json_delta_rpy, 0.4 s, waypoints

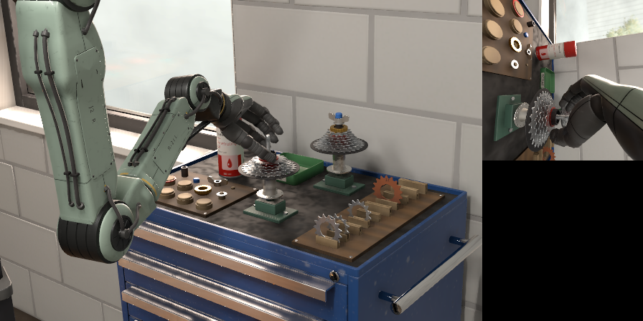R 545 259 140, 67 -25 -70, 44 89 11, 54, tips 19 20 149, 28 92 150, 5 93 150, -16 93 145. Base. Camera -190 -1109 656, 42 85 -33, 89 -46 -5

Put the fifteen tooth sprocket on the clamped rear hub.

{"arm": {"position": {"x": -0.5, "y": 1.1, "z": 53.1}, "thumb": {"thumb_x": -0.1, "thumb_y": 0.1, "thumb_z": 0.0}, "index": {"index_x": 0.0, "index_y": 0.1, "index_z": 0.0}, "middle": {"middle_x": 0.1, "middle_y": -0.7, "middle_z": 0.1}, "ring": {"ring_x": 0.0, "ring_y": 0.1, "ring_z": 0.0}}}
